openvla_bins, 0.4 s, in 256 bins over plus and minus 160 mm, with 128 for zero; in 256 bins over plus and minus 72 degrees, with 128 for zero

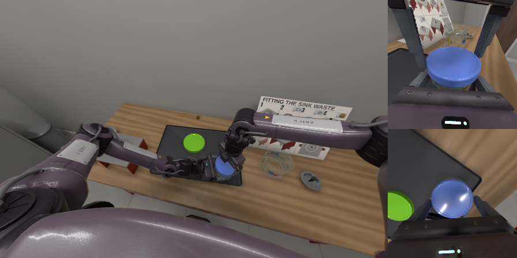R 157 164 616, 0 64 77, 49 67 -56, 105. L 152 197 655, 93 12 33, 12 77 -63, 97. Base. Camera 682, 0 -64 -77

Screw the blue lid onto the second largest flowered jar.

128 129 128 128 172 181 222 128 128 128 128 128 128 203 128 128 128
